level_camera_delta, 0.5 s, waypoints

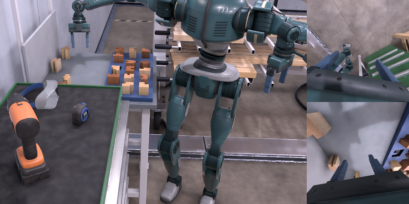R -370 715 1744, 5 93 -37, 99 0 14, 64. L 489 592 1136, 0 100 0, -71 0 -71, 110. Base. Camera 825, 2 52 85, 100 -4 0

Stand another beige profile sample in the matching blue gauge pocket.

R457503533502567500500 L500500500 B500500500
